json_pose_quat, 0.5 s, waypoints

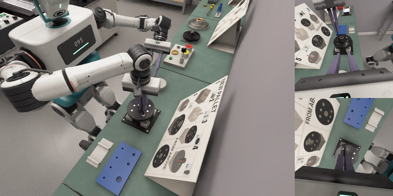R 512 -84 145, 0 0 -100, -97 -25 0, 4. L 451 110 147, 12 -78 -62, -99 -16 0, 30. Base. Camera 710 -409 695, -29 54 -79, 89 46 -1
{"right": {"position": [0.512, -0.084, 0.145], "rotation": [0.002, -0.792, 0.611, 0.000], "gripper": 0.004}, "left": {"position": [0.451, 0.110, 0.147], "rotation": [0.285, 0.684, -0.584, 0.332], "gripper": 0.030}, "base": [0.000, 0.000, 0.000]}

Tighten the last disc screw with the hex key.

{"right": {"position": [0.512, -0.084, 0.151], "rotation": [0.001, -0.820, 0.572, 0.000], "gripper": 0.000}, "left": {"position": [0.453, 0.109, 0.148]}}
